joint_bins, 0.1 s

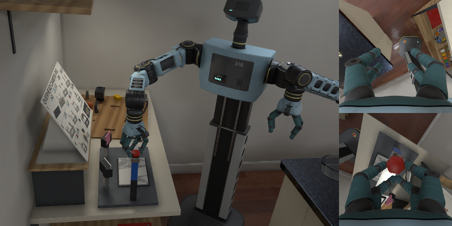R joints 75 24 -68 56 -110 94 -126, 608 -200 255, 0 0 -100, 91 -42 0, 32, tips 18 -24 131, 19 25 131, -19 6 131, -19 -5 131. L joints 82 79 -61 127 -78 108 -41, 361 301 400, 0 0 -100, 0 -100 0, 60, tips 19 38 131, 19 -38 131, -19 -37 131, -19 38 131. Torso joints 831. Base. Camera 1510 353 978, -81 -37 -46, -46 89 9

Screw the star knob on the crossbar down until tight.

127 128 128 129 127 129 144 37 128 128 128 128 129 128 128 128 128 128 127 128 128 128 128 128 128 128 128 138 128 128 128 128 128 128 128 128 128 128 128 128 128 128 128 128
